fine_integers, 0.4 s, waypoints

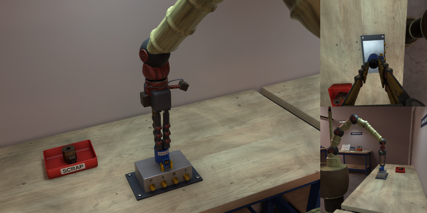R 625 -8 151, 1 1 -100, -93 36 0, 30. Camera -47 555 720, 68 -58 -46, -67 -74 -5
62519,-768,15149,-17664,25882,19,3028

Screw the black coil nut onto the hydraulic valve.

62166,-934,14962,-5056,30971,39,1921
